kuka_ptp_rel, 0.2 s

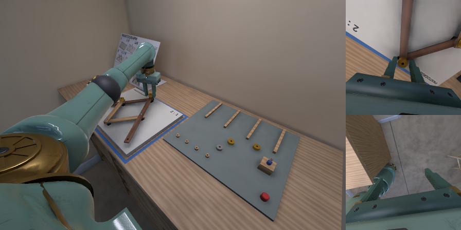R joints 169 83 -133 107 164 -147 83, 381 -469 1098, 0 0 -100, 0 -100 0, 110. L joints 81 51 -41 38 99 -124 -133, 554 596 914, 0 0 -100, -41 91 0, 34. Torso joints 264. Base. Camera 159 59 1309, 56 53 -63, 69 -73 0

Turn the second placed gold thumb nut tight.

R: PTP_REL {A1 0.03, A2 -0.02, A3 -0.01, A4 0.05, A5 0.04, A6 -0.01, A7 0.07}
L: PTP_REL {A1 0.38, A2 -0.19, A3 -0.23, A4 -0.69, A5 -0.06, A6 0.17, A7 22.27}
L: GRIP(39.6)
